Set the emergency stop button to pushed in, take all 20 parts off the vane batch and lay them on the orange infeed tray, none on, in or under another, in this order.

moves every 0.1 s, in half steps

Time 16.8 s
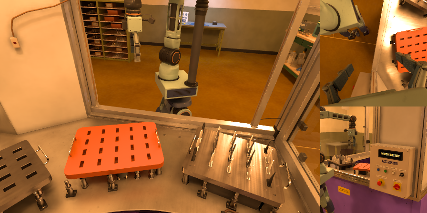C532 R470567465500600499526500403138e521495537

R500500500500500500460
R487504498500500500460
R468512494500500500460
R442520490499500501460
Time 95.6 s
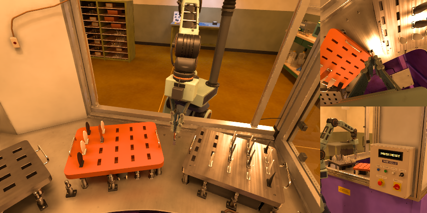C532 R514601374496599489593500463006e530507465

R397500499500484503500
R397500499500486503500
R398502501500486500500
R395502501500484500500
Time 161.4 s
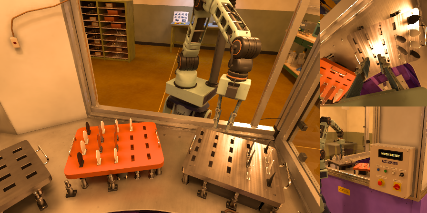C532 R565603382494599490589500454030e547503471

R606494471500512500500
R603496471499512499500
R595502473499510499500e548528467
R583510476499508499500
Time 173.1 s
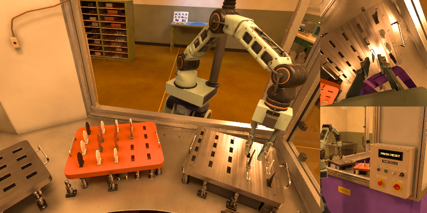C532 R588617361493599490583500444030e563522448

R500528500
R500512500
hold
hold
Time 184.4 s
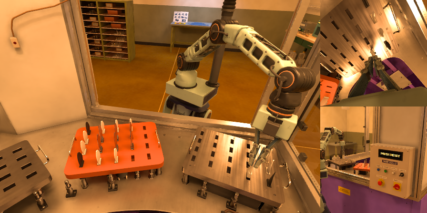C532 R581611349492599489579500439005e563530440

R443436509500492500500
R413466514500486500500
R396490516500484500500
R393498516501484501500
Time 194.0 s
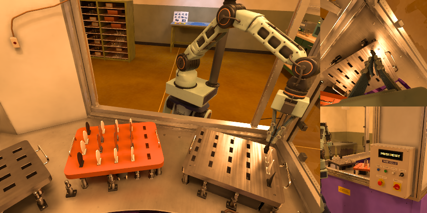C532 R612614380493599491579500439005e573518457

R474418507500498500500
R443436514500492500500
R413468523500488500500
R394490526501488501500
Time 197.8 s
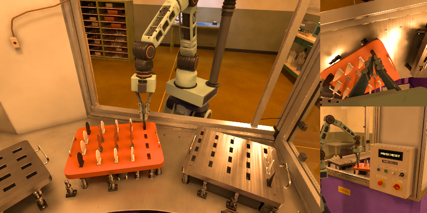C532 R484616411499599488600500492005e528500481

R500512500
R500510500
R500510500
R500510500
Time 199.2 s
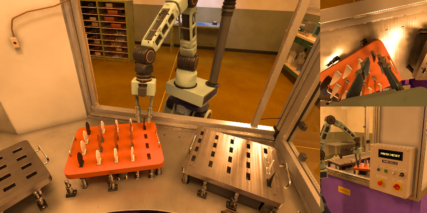C532 R484620411499599488600500492030e527501479

R507454499
R533442489500504500500
R562446476500510500500
R585468469500512500500
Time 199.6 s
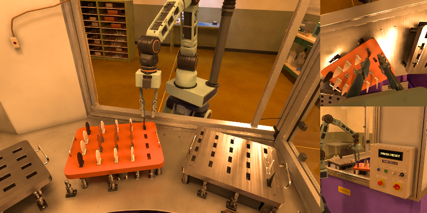C532 R491609408499599488599500488030e531499485

R598490465500512500500
R604502463500514500500
R604502463500514500500
R604500465500514500500
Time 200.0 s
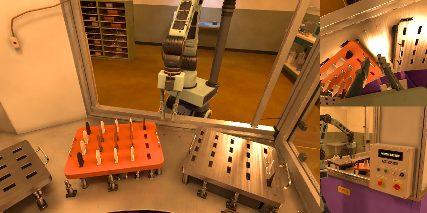C532 R511608401497599488598500479030e537498485

R605500464500514500500e529504479
R604500463500514500500
R604500463499514499500
R602500464499514499500
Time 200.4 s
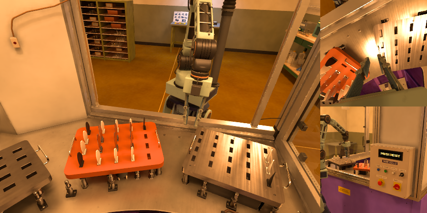C532 R537608392495599489595501468030e543499480

R602502464500514497500
R604502463499514499500
R604502463500514500500
R604500463500514500500
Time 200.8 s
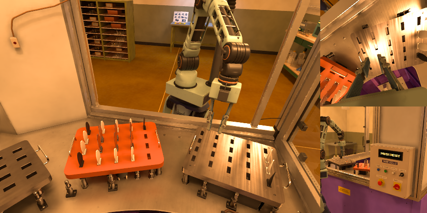C532 R557608385495599489591500459030e550503471

R605500461499514499500
R604500463499514499500
R601500465499514499500
R602502464499514499500
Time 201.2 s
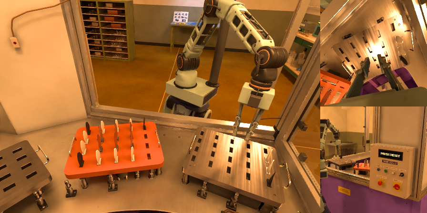C532 R583608376494599490585500448030e560510462

R604502463499512499500
R598508465497512500500
R586514470497512500500
R558520480
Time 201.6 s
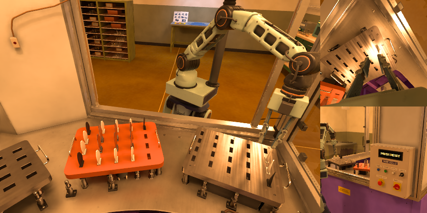C532 R602609370492599491580500440030e571521453

R529522487499502499500
R507514496
hold
hold
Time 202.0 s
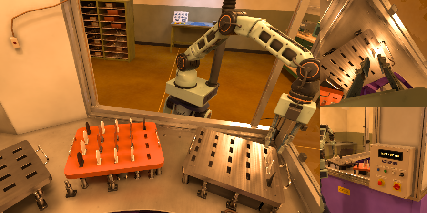C532 R608613368493599490579500439030e574524451

hold
R501520499
R501536499
R500540500
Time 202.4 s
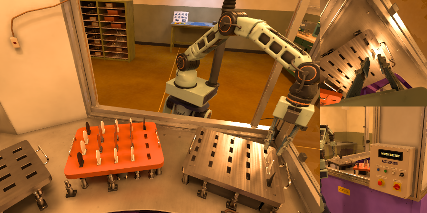C532 R608616367493599490579500439030e574525450

R500528500
R500514500
hold
hold
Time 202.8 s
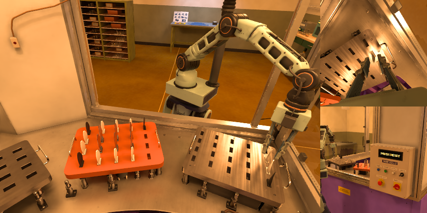C532 R608621367493599490579500439030e575525449

R499500501500500500470
hold
R500500500
hold
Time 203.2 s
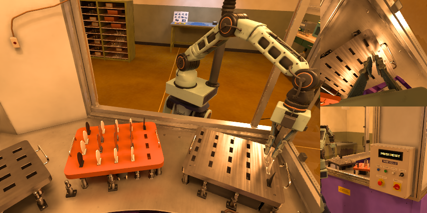C532 R608621367493599490579500439006e574525449

hold
hold
hold
hold
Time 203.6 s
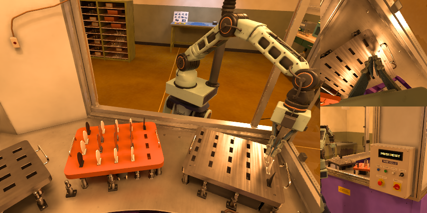C532 R608621367493599490579500439005e574525449

R500478500
R499454501
R491430502
R480418505500498500500
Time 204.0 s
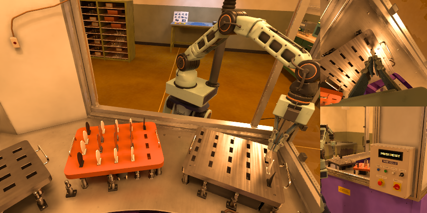C532 R607612368493599490579499439005e573523451

R448436512503494500500
R418462520503490500500
R403486524500486500500
R400496524500486500500
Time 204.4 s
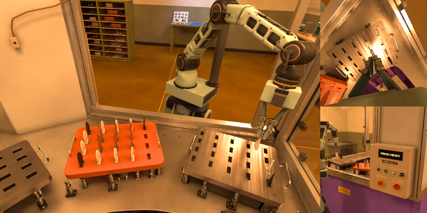C532 R594602370494599490583499443005e563513458

R401500525501486501500
R400500524501486501500
R398500525501486501500
R400500526501488501500
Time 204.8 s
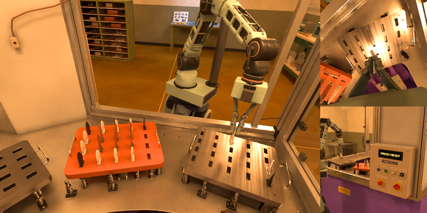C532 R569602377495599489589500454005e553506466

R398500525501488501500
R400500524500486500500
R400500524500486500500
R401500525501486501500
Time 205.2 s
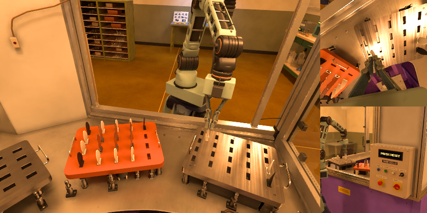C532 R547603382496599488593499463005e545502473

R398500525501486501500
R398500525500486500500
R398500525500488500500
R400500524501488501500
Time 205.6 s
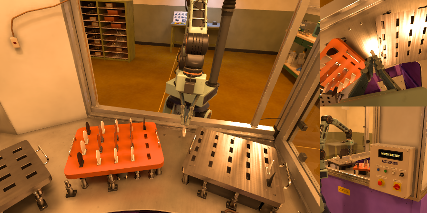C532 R524603387497599488596499473005e538500477

R401500525501486501500
R401502525501486501500e482502501
R400506524501486501500
R404512522500486500500
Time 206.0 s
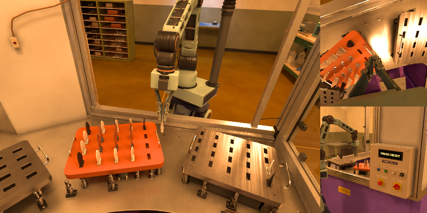C532 R502603393498599488599500484005e533501477

R416528520500490500500
R431540517499492501500
R461540508500494503500
R487530504
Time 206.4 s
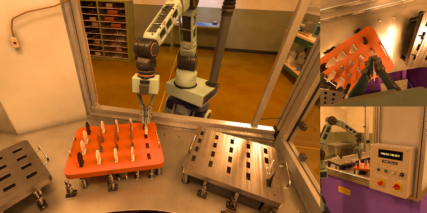C532 R487611396499599488600500491005e527503474

R499516501
hold
hold
hold
R503500500
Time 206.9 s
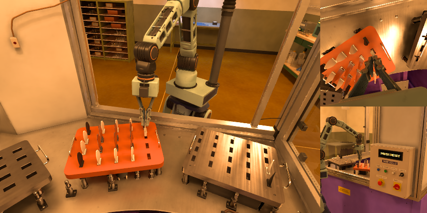C532 R487613397498599488600501491005e527503473

R503502500
R503504500
R501508501
R500510500
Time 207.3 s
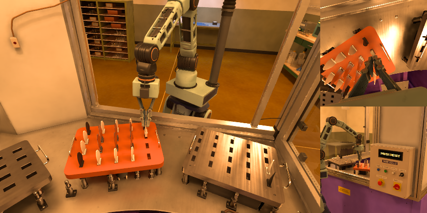C532 R488614397498599488600501491005e527503473

R500512500
R500512500
R500510500
R500510500
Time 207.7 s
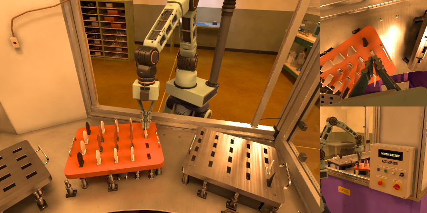C532 R488617397498599488600501491005e526504472

R500510500
R500510500
R500510500
R500510500
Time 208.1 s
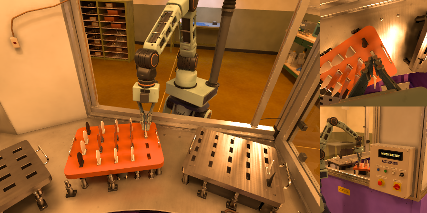C532 R487619397498599488600501491005e526504471

R500508500
R500506500499500499524
hold
hold
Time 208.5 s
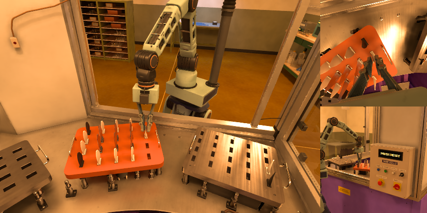C532 R487620397499599488600500491019e526505471

hold
hold
hold
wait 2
R500478500
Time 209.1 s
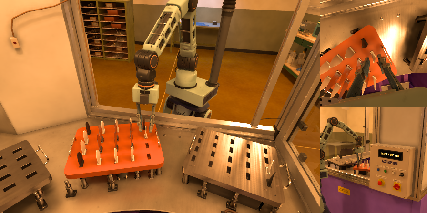C532 R488620397499599488600500491030e526505471

R507456499500502500500
R529444490500504500500
R555444480500508500500
R576464471500512500500
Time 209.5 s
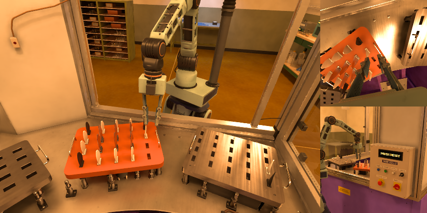C532 R496608394498599487599500486030e530502475

R592490468500512500500
R597500464499512501500
R598502465499514501500
R598500465499514501500
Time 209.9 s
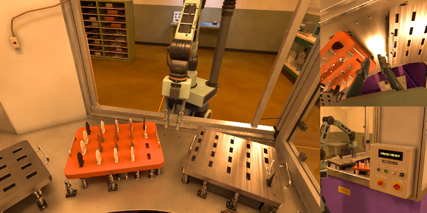C532 R515608387496599487597501477030e536502474

R597500464500514500500
R597500464499514499500
R598502465497514500500
R598500465497514500500
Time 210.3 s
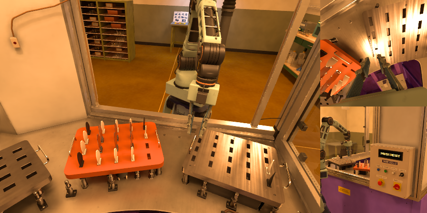C532 R539608378494599487594501466030e543504469

R598500465497514500500
R599502464497514500500e547518471
R598502465499514501500
R597500464497512500500
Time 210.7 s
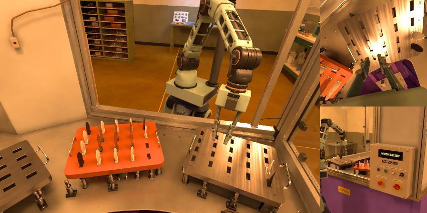C532 R561608370492599486590501456030e553508463

R595500465497512500500
R598500465497514500500
R601502465497514500500
R599502464497514500500
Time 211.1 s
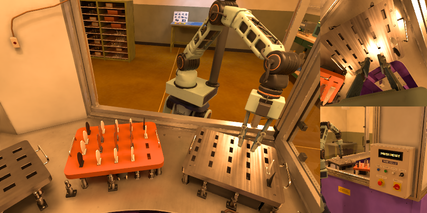C532 R583608363490599486584501446030e563516455

R595502465497514500500
R588508466497512500500
R578514470497510500500
R552520480499506499500
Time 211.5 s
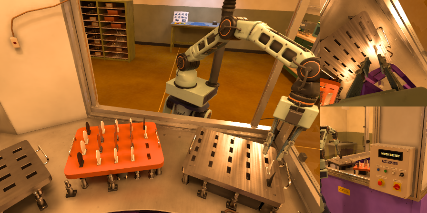C532 R601610356489598486579501439030e574528447

R526522490499502499500
R507512496499502499500
hold
R500500500
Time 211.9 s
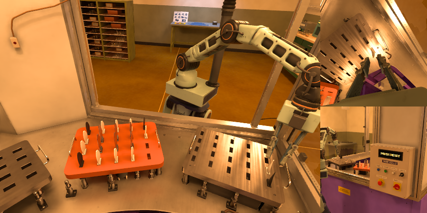C532 R603613355489598486579500438030e576531445

hold
R500504500
R499518501
R499534501
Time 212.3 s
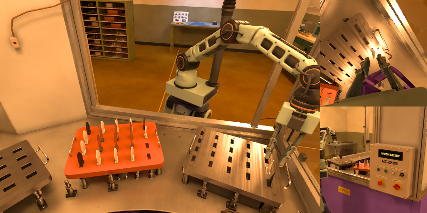C532 R603616355489598486579500438030e576531445

R499538499
R500530500
R500516500
hold
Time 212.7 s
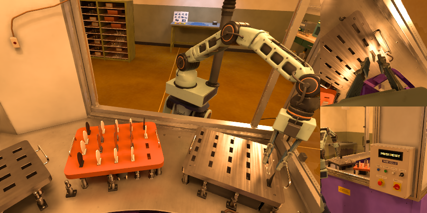C532 R603621355489598486579500438030e577533444

R500500500
R500500500500500500470
hold
hold
hold
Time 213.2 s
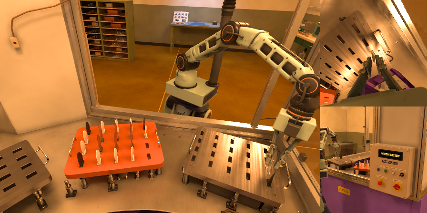C532 R603621355489598486579500438009e577533444

hold
hold
hold
hold
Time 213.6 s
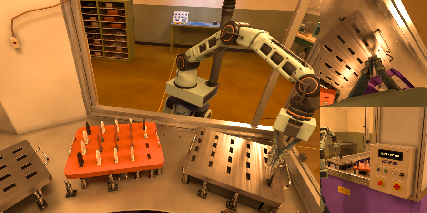C532 R603621355489598486579500438005e577533444

R500478500
R499452501
R490426504500498500500
R476416506500496500500
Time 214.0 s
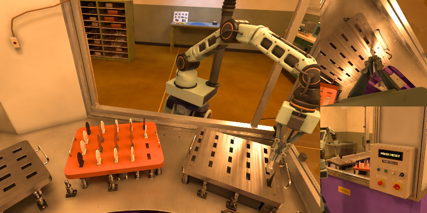C532 R603614355489598486579500438005e575530446

R444436513500492500500
R416466520500488500500
R400488524501486499500
R397496526503486500500
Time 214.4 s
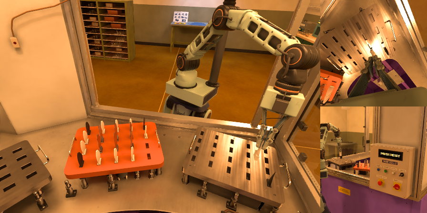C532 R586602359491598484584499445005e565518453

R397500526501484501500
R397500526501484501500
R397500526501486501500
R397502526501486501500
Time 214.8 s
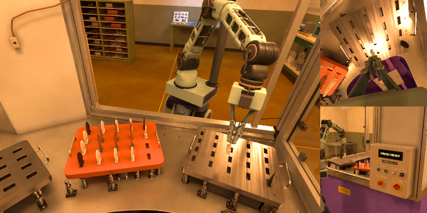C532 R563602365492598484590500456005e554510460

R398500525500486500500
R398500525500486500500
R397500526501484501500
R397500526501484501500
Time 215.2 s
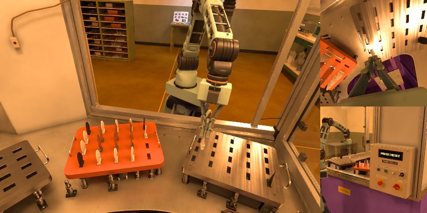C532 R543603370494598483594499465005e544505466

R398500525500486500500
R397502526501486501500
R398500525501486501500
R398500525500484500500
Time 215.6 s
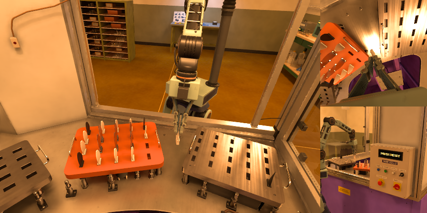C532 R517603376496598483597500477005e536504470

R398504525500484500500
R398512525501486501500
R411528521501488501500
R428542516500490500500
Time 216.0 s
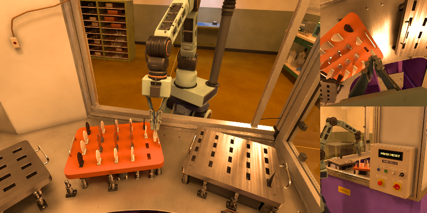C532 R498605381498598483599500487005e528505469

R458542511
R484532503e498508489
R499516501500500503500
hold
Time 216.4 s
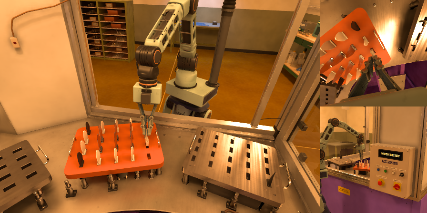C532 R490613382498598482600500491005e526507467

hold
hold
hold
hold
R503502500
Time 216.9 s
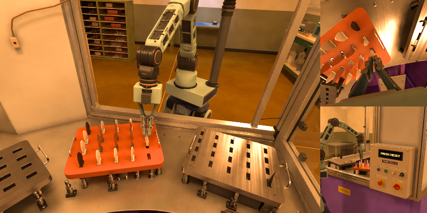C532 R490613383498598482600500491005e526507467

R503506500
R500508500
R500510500
R500510500
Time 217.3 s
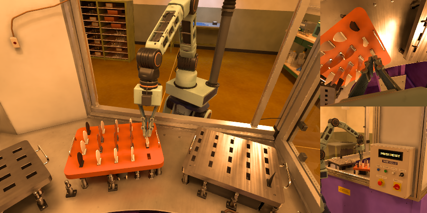C532 R490615383498598482600500491005e526507467

R500510500
R500510500
R500512500
R500512500
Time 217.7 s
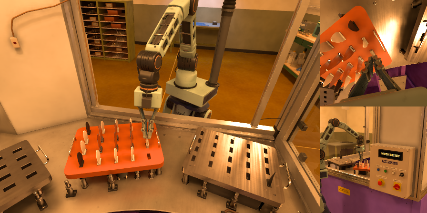C532 R490618383498598482600500491005e525507466

R500510500
R500510500
R500510500
R500508500
